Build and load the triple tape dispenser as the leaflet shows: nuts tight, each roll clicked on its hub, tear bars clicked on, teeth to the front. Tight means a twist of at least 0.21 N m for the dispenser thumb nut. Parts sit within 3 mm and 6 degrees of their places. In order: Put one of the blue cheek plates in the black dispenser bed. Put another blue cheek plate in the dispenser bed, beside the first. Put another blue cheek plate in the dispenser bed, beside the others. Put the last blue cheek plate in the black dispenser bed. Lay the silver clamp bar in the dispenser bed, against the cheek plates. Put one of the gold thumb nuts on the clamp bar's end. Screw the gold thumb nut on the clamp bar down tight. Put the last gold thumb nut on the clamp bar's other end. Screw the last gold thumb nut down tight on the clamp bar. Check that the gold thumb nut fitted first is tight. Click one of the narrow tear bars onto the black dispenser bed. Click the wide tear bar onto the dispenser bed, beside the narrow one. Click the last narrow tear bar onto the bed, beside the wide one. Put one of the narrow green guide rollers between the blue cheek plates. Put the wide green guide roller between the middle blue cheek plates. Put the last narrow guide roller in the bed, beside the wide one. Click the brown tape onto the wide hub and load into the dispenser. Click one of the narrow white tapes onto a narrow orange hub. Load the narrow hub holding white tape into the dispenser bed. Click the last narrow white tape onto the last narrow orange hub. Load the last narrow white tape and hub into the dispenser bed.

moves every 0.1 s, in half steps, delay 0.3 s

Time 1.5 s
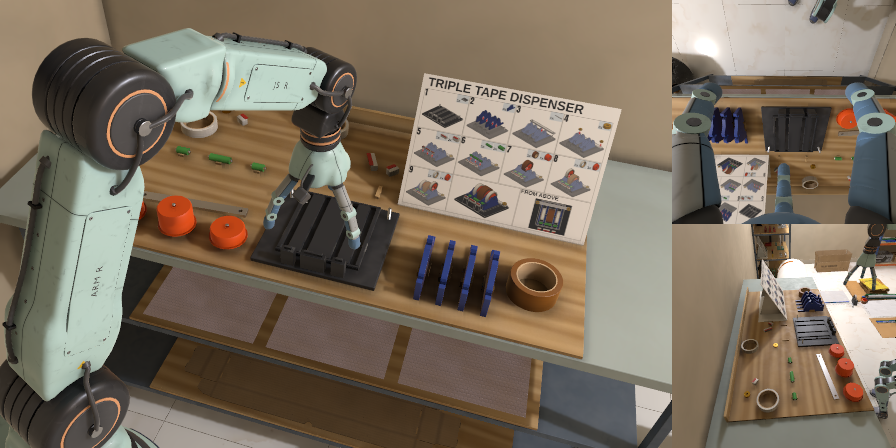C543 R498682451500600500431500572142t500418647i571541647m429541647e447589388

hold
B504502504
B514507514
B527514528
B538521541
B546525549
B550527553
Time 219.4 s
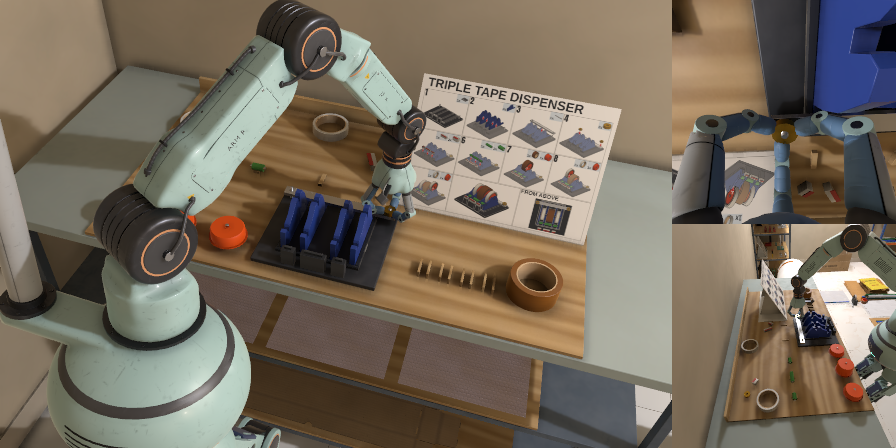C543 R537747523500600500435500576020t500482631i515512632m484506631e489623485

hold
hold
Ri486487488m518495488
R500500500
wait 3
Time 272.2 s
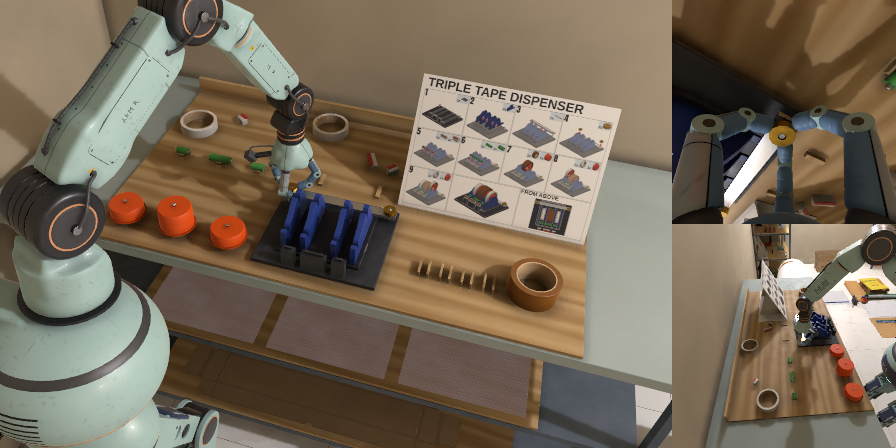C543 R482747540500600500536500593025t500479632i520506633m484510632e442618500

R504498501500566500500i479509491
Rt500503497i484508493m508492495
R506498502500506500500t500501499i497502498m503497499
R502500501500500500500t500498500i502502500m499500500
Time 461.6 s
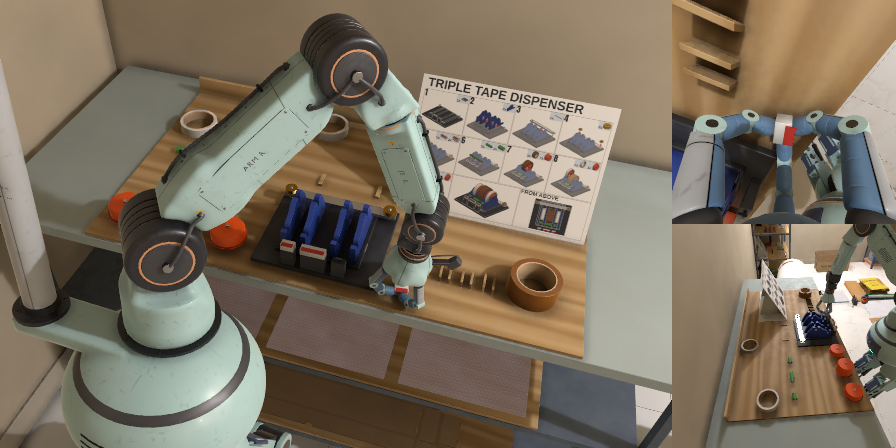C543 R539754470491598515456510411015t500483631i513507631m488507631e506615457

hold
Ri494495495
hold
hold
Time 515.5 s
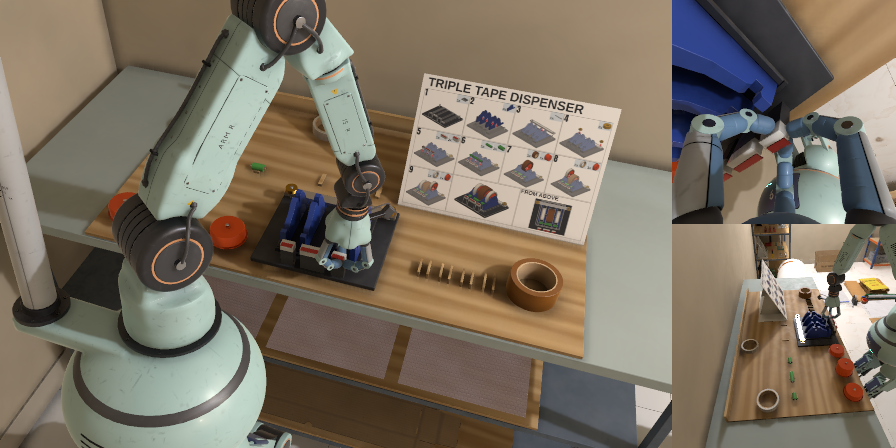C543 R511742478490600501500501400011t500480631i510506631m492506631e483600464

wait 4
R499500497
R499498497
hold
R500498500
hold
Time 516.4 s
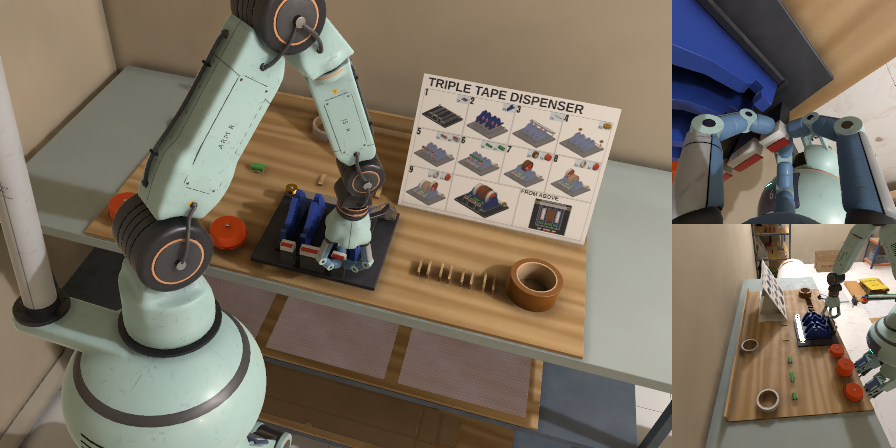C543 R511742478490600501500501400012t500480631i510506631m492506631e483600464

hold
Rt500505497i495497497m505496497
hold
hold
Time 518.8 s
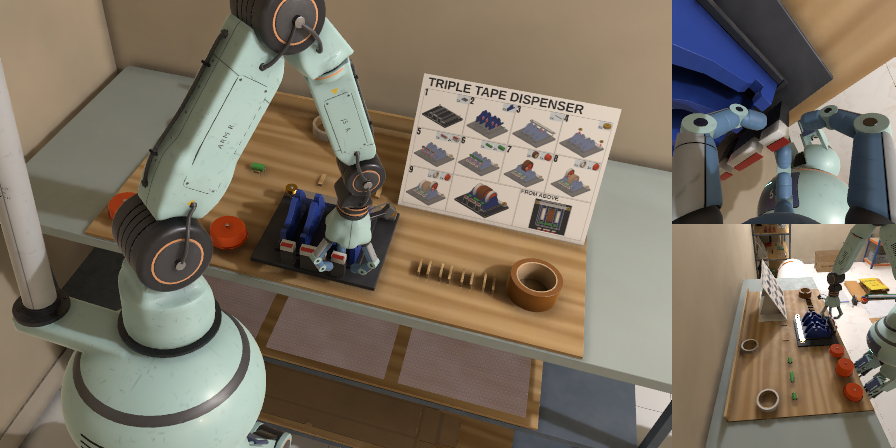C543 R511742478490600501500501400042t500471632i525514632m475514633e483600464

R494498500498518493500
R494498498498520495500
R496498499499520496500
R496500499500518494500
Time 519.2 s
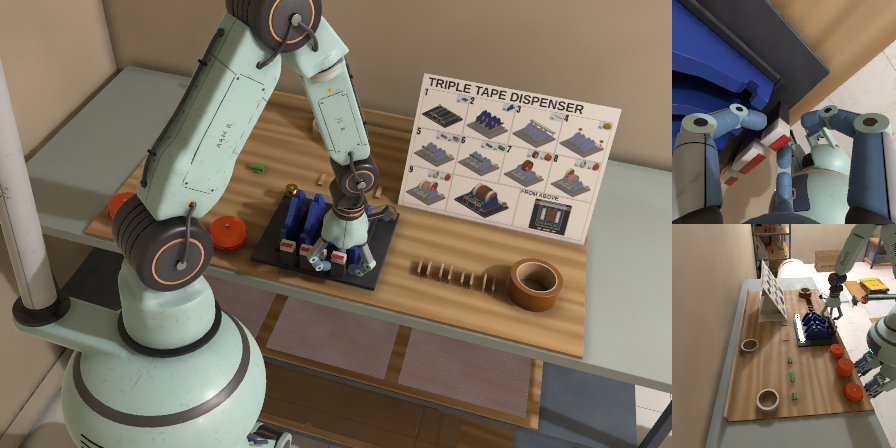C543 R510742478494600501489501401042t500471632i525514632m475514633e482599464

R496500501499514496500
R497500501499508497500
R502500501499504497500
hold
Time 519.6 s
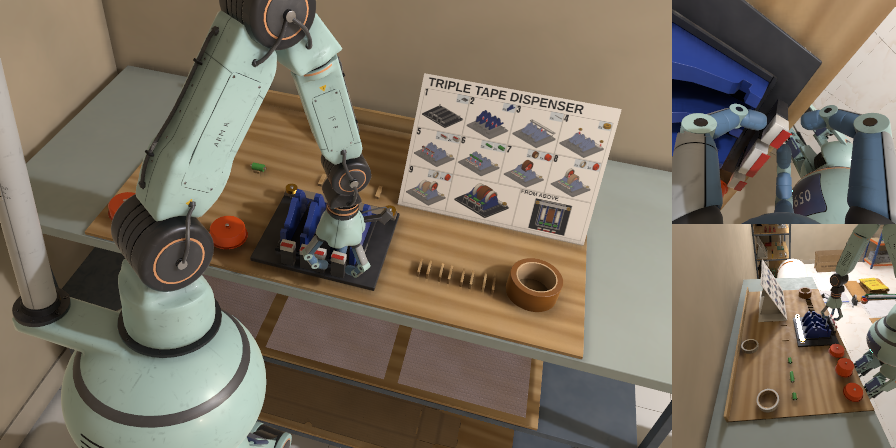C543 R509741477498600501475501403042t500471632i525514632m475514633e480598464

R500500500
hold
hold
Rt500505500i496498500m505497499
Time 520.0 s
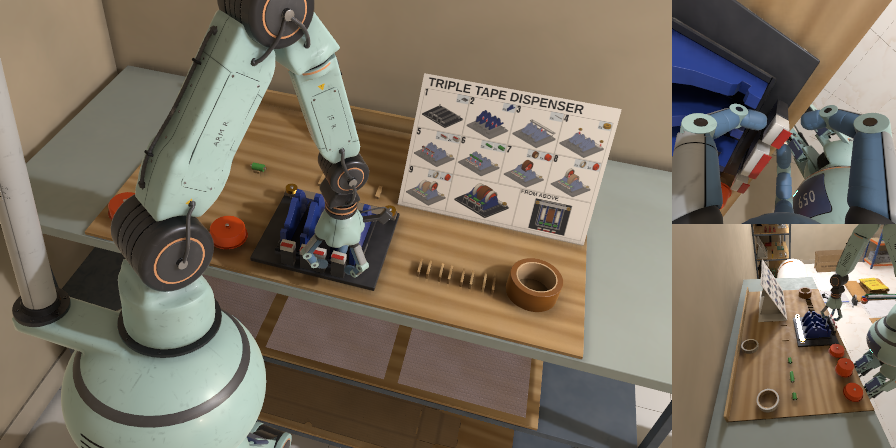C543 R509741478500600500472500404042t500471632i525514632m475514633e479598464

hold
Rt500505500i496498500m505497500
Rt500503500i496498500m504498500
Rt500503500i496498500m504498500
Rt500498500i496498500m504498500
Rt500497500i496498500m504498500
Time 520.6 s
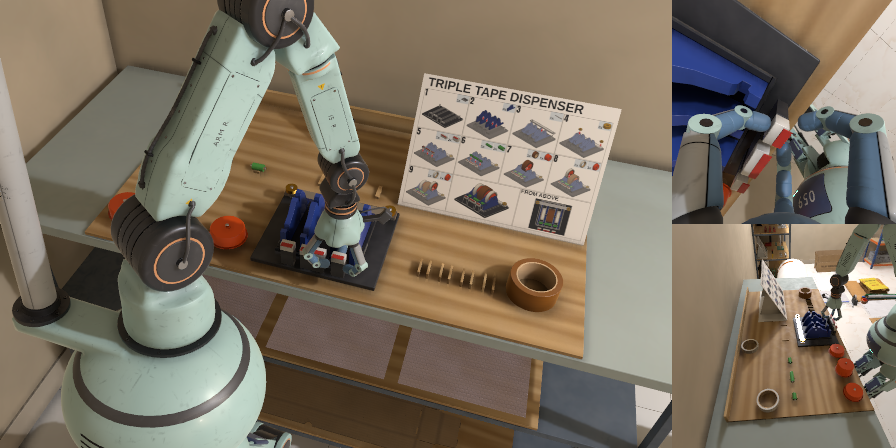C543 R509741478500600500472500404033t500476632i522512632m479512632e479598464

Ri496498500m504498500
Ri496498500m504498500
Ri496498500m504497500
Ri496497500m504497500
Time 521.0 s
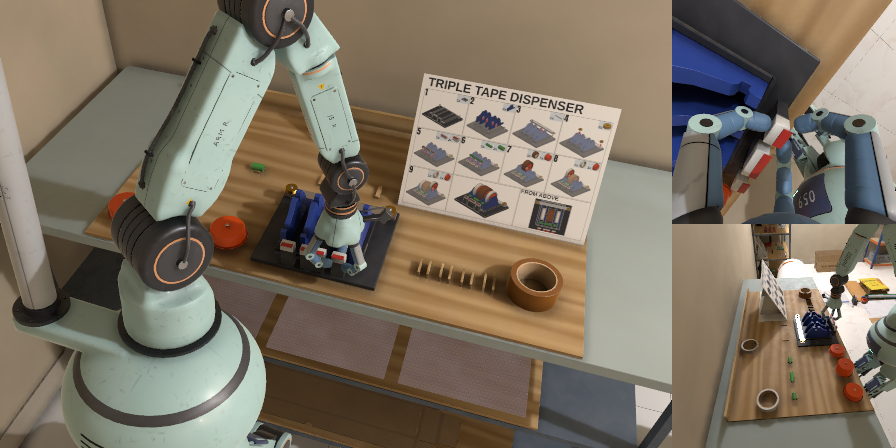C543 R509741478500600500472500404027t500475633i517510632m483510632e479598464

Ri496497500m504497500
Ri496497500m504498500
Ri496498500m504498500
Ri496498500m505498500
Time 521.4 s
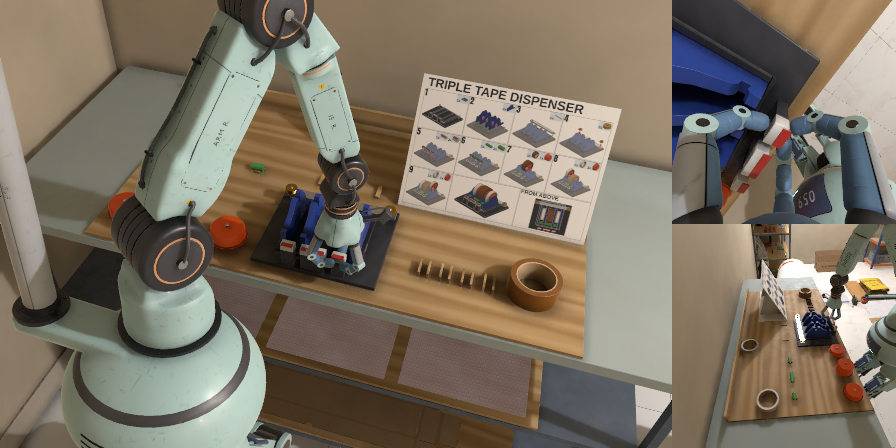C543 R509741478500600500472500404021t500474633i513508632m488507633e479598464

Ri495498500m502499500
Ri495497500m500500499
Rt500494502i499499499m501499499
Rt500496501i497498497m504497497
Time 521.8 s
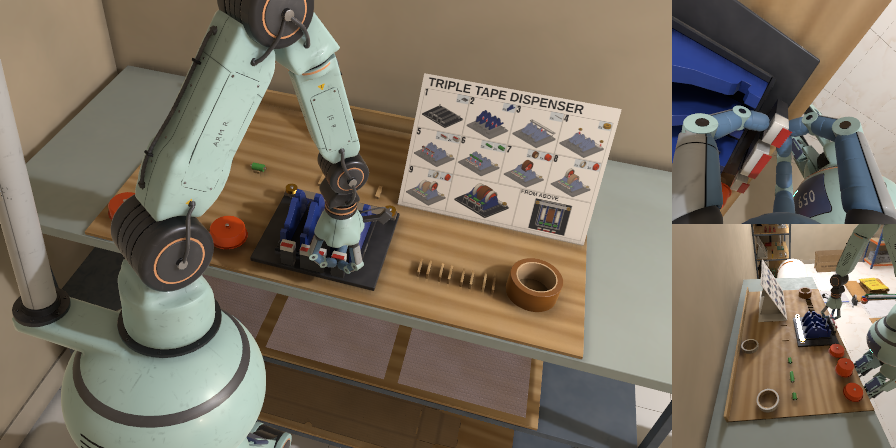C543 R509741478500600500472500404015t500474633i509505633m492505633e479598464

Rt500499499i495497494m507495495
Rt500503498i494496495m507495495
Rm507496495
Rt500501500
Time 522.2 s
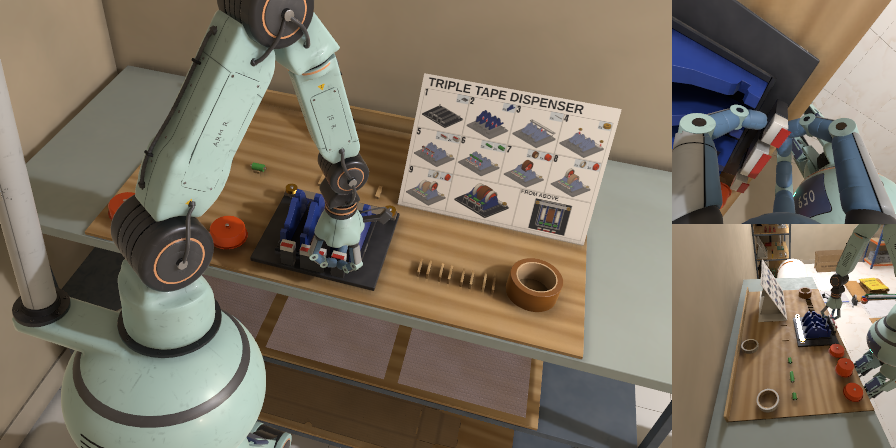C543 R509741477500600500472500404016t500470634i507504633m492505633e479598464

hold
hold
hold
hold
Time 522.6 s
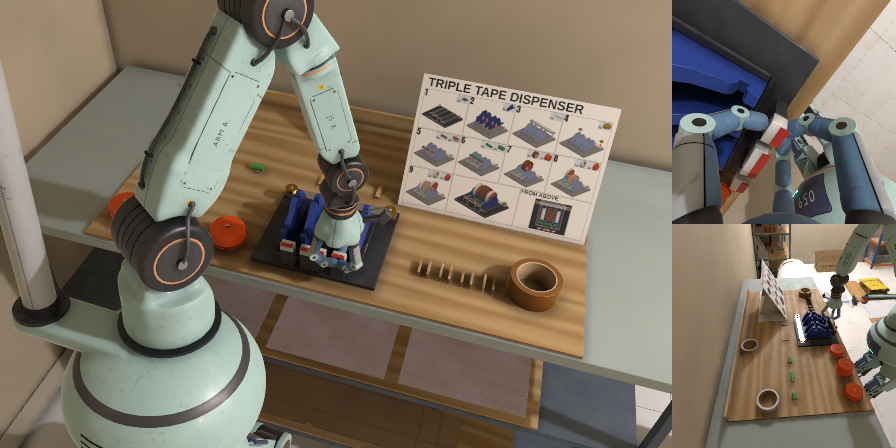C543 R509741477500600500472500404013t500472632i507503632m493503632e479598464

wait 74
Rt500501500i493497495m508497495
R502498501t500502499i492496494m509496494
hold
Rt500502499
hold
hold
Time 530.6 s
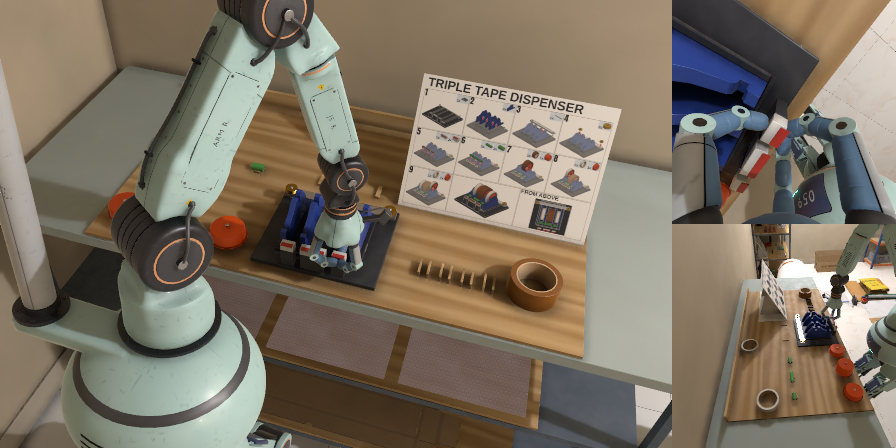C543 R509741477500600500472500404012t500473632i507503632m493503632e479598464

Rm509496493
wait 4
R500498500
Rm509497493
R500498500
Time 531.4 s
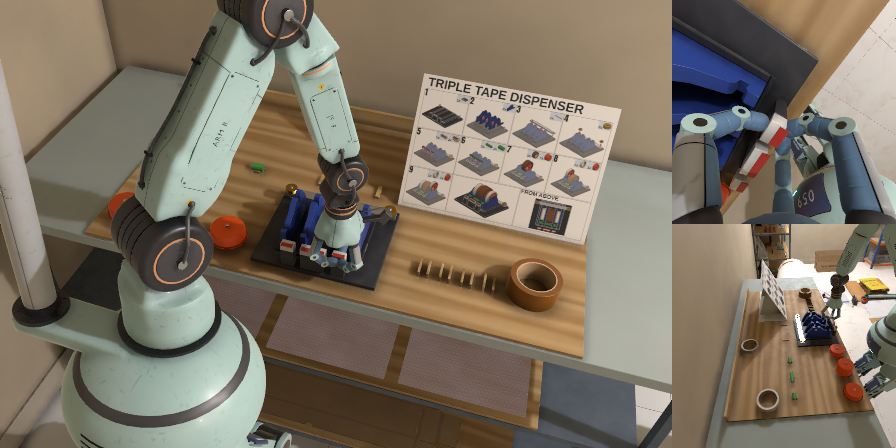C543 R509741477500600500472500404012t500473632i507503632m494502632e479598464

R501498498
hold
Rm509497494
hold
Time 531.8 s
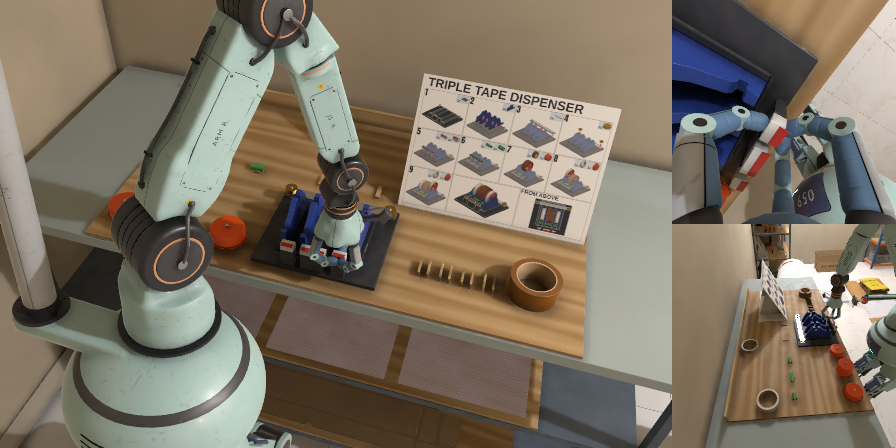C543 R509741477500600500472500404012t500473632i507502632m494502632e479597463

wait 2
R500494500
R499488502
R500486500
R500488500i491497494
R500488500
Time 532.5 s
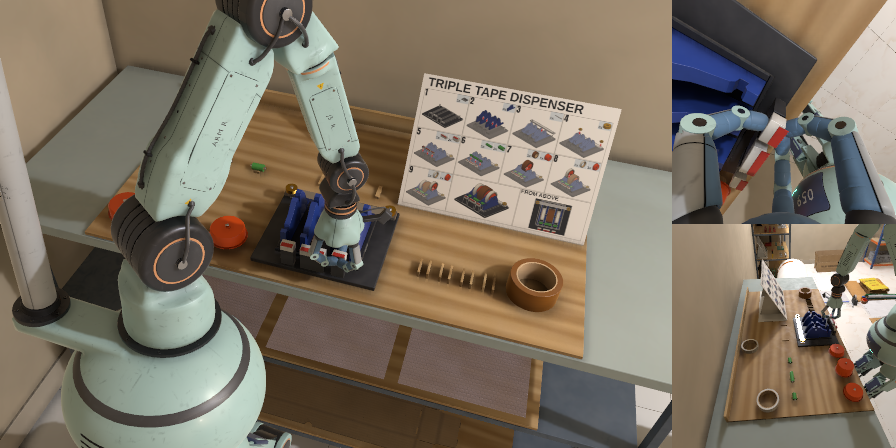C543 R509740477500600500472500404012t500473632i507502632m494501632e478597463

R500488500
R502488501
R502490501
R500494500
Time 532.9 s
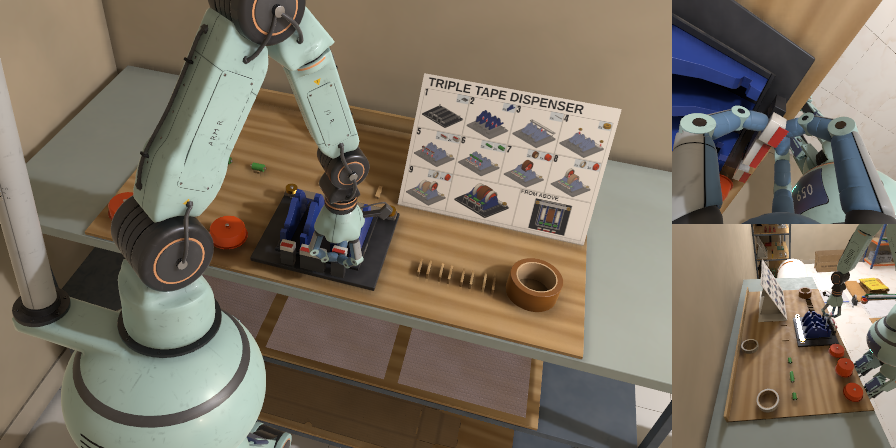C543 R509737477500600500472500404012t500473632i507502632m494501632e476595461

hold
R500504500
R500508500
R500508500
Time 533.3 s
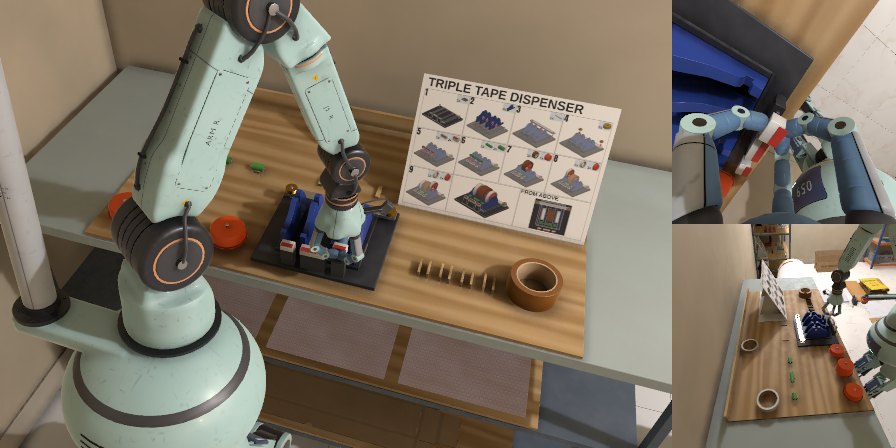C543 R509735477500600500472500404012t500473632i507502632m494501632e475594460

R500508500
R499508502
R501508503
R500508500
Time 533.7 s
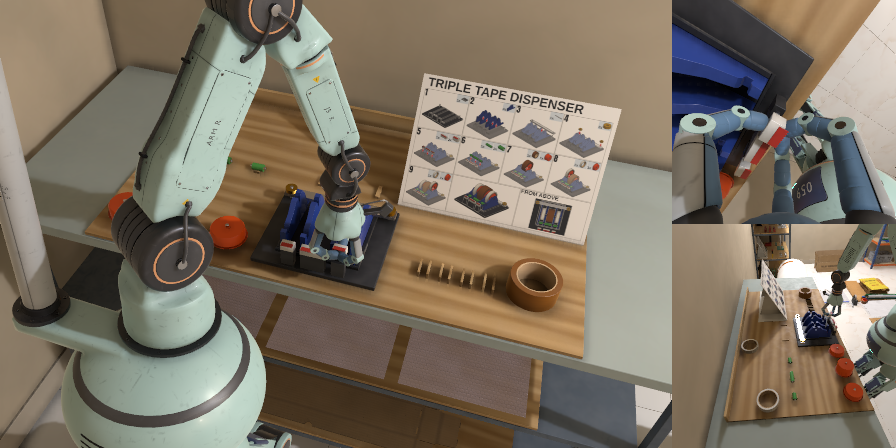C543 R509736477500600500472500404012t500473632i507502632m494501632e475595461

R500508500
hold
hold
hold
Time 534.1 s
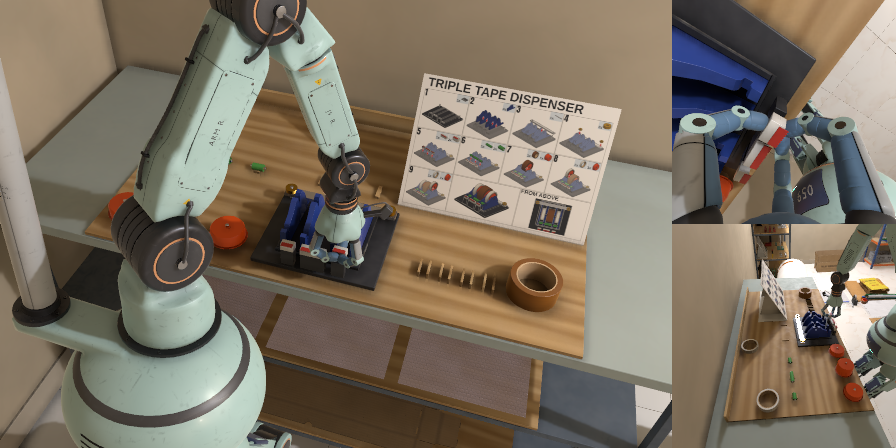C543 R509738477500600500472500404012t500473632i507502632m494501632e477596462

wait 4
R499500497
hold
R501502498
R501502498
hold
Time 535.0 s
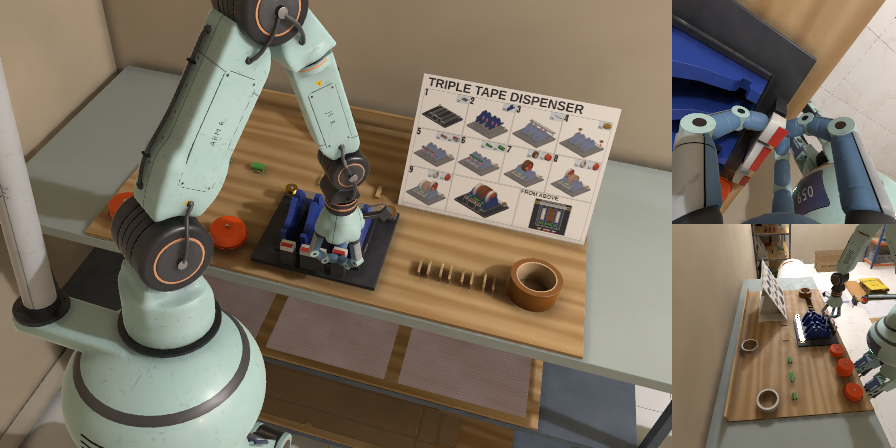C543 R509739477500600500472500404012t500473632i507502632m494501632e477596462

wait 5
R499502502
hold
R500502500
hold
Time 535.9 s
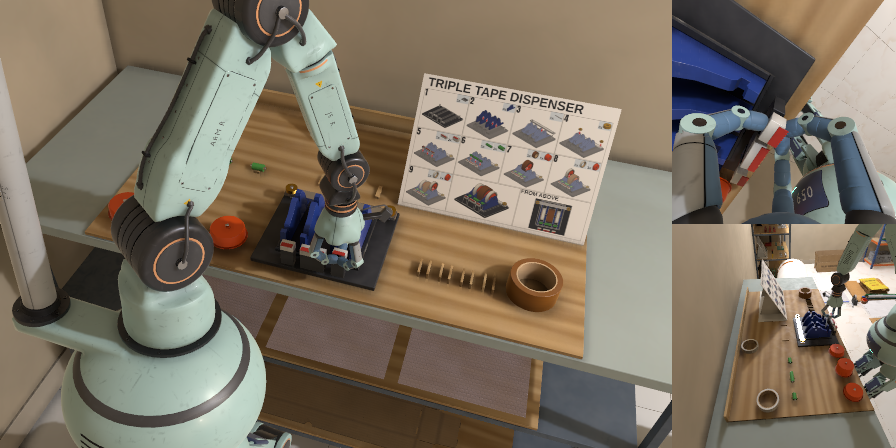C543 R509739477500600500472500404012t500473632i507502632m494501632e477596462

R500502500
hold
R500502500
R500502500
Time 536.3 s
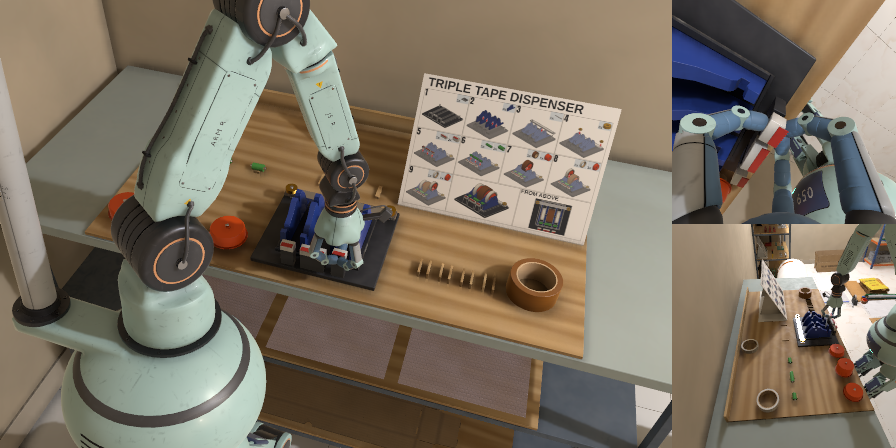C543 R509740477500600500472500404012t500473632i507502632m494501632e478597463

R500502500
R500502500
R500502500
R500502500
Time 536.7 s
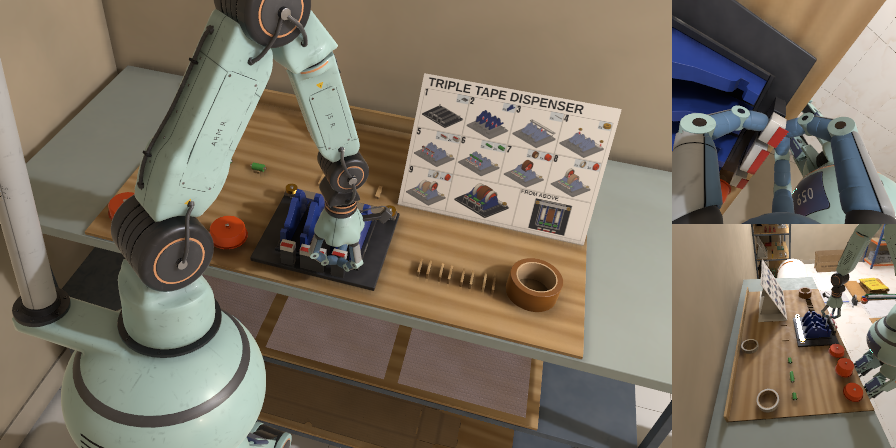C543 R509740477500600500472500404012t500473632i507502632m494501632e478597463

R500502500
R500502500
R500502500
hold
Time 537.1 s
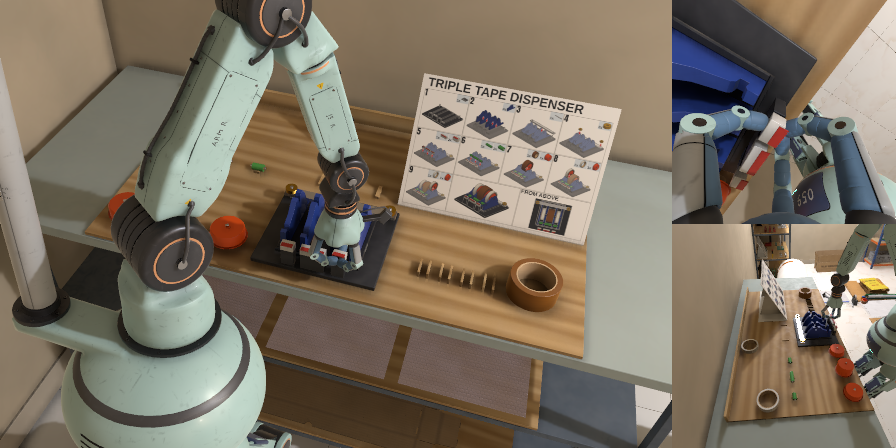C543 R509741477500600500472500404012t500473632i507502632m494501632e478597463

R500502500
hold
hold
hold
Rt500505497i489496491m512496491
